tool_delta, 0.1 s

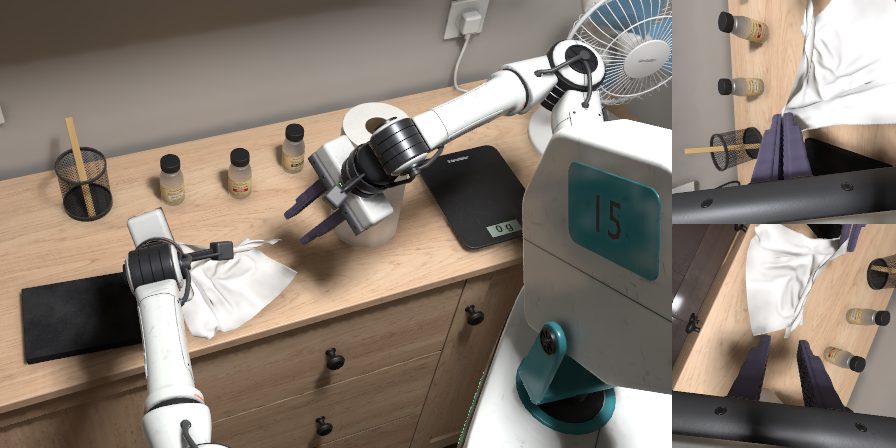R 33 985 838, -44 87 20, -57 -45 69, 34. L -169 1020 809, -8 70 71, 39 68 -62, 2. Camera 1962, 7 76 65, 100 -9 0

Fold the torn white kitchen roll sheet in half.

R501499501500500500500 L500500500500500500501
